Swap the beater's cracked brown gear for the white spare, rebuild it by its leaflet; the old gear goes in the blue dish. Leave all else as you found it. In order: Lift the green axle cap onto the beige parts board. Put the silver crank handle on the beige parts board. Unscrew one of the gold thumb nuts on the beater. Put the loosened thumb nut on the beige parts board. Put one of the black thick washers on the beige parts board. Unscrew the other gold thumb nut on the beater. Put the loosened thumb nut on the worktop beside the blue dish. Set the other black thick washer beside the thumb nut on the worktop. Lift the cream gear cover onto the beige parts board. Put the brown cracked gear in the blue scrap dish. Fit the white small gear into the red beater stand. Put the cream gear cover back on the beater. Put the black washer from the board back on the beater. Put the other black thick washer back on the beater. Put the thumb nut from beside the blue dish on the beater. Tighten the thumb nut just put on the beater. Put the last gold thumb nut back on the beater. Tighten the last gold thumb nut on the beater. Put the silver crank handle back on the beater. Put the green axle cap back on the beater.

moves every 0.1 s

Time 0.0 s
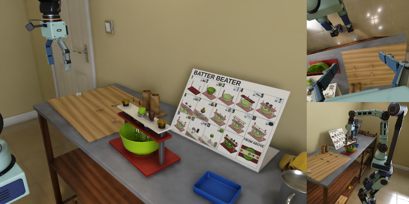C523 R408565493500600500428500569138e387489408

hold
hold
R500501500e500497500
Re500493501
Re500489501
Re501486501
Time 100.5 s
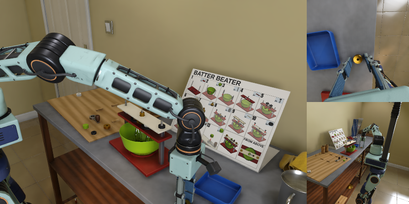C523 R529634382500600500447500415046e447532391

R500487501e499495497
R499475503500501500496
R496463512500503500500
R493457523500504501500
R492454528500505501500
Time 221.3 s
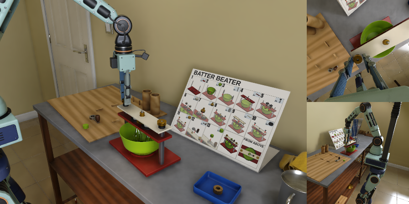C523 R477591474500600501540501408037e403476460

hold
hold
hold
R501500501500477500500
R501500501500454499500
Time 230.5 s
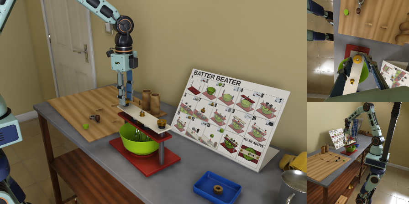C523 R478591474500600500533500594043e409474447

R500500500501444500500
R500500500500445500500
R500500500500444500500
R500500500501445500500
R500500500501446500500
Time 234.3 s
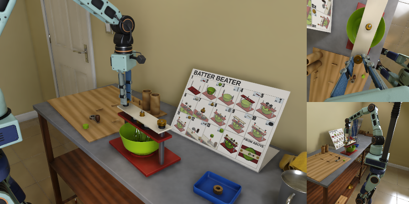C523 R478591474500600500458500409030e416477429

R500501502500555501500
R500500502499556500500
R500500502499555500500
R500500503500556500500
R501500503500555500500
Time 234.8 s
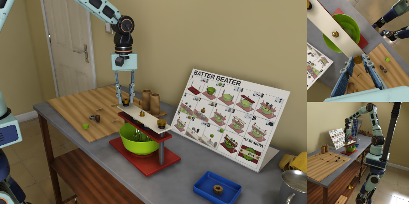C523 R477591474500600500400500490030e413475436

R501500503500555500500
R501500503500555500500
R502500503500555500500e498499507
R502500502500555500500
R502500502501556500500
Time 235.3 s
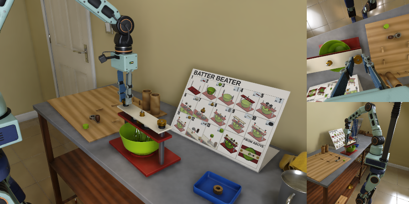C523 R477591474499600499441500581030e411475441

R502500502500555499500
R503500502500555499500
R503500502500556499500
R503500501500556499500
R503500501500556499500
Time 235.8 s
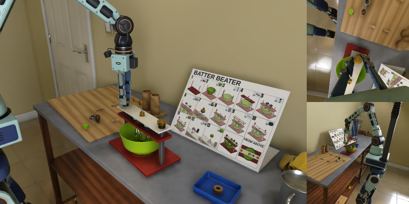C523 R477591474499600500540500591030e409474447

R503500501500555499500
R502500500499555500500
R502500500499556500500
R502500500499556500500
R502500500499556500500
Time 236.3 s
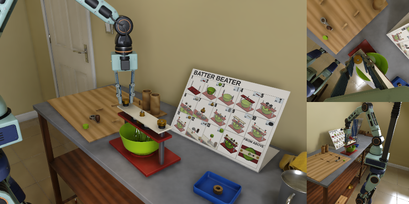C523 R477591475500600501599500511030e406475453

R502500500499555500500
R501500500499555500500
R501500500499556500500e497502510
R501500500499553500500
R501500500499541500500
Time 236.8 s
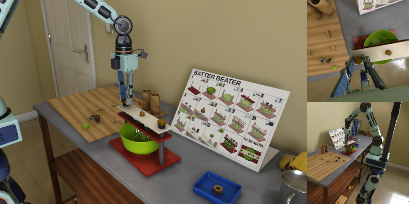C523 R478591474500600500561500421030e404476459

R500500500500528500515
R500500500500514500513
hold
R500500500
hold
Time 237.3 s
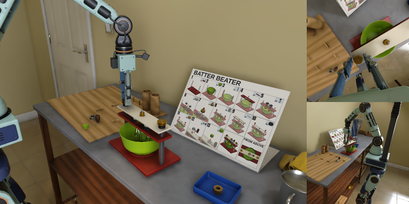C523 R478591475500600500538500408043e403476461

hold
R500500500500477500500
R500500500500454500500
R500500499500446500500
R500500500500445500500
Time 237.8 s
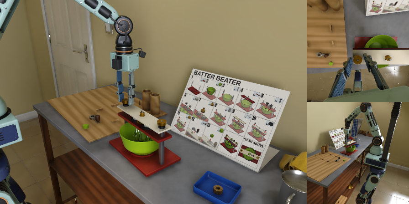C523 R478591474500600500580500440043e405476457

R500500500501444500500
R500500500501444500500
R500500500501445500500
R500500500500445500500
R500500500500444499500
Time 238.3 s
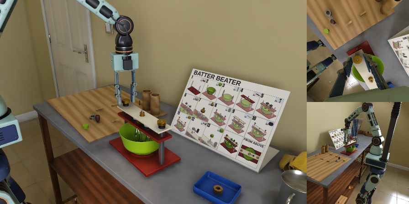C523 R478591475500600500587500549043e407475451

R500500500501444500500
R500500500501445500500
R500500500500446500500
R500500500500445500500
R500500500500445500500
